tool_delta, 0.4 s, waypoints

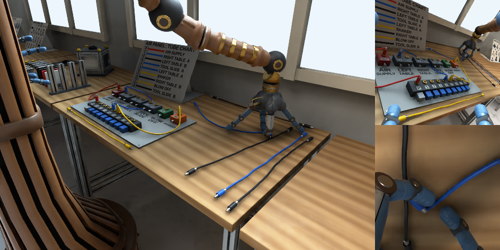R 309 499 948, 0 100 0, 7 0 100, 16, tips 0 -18 163, 145 0 159, 0 18 162, -145 0 159. L -663 261 1172, 98 -1 19, 5 -95 -32, 195, tips 0 110 179, 110 0 179, 0 -109 179, -109 0 179. Camera 505, 0 44 90, 100 0 0

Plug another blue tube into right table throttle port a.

R500500503500500500501t500499500i501500499m500500500r499500499 L500500500500500500500t500501500i500500500m500500500r499500500
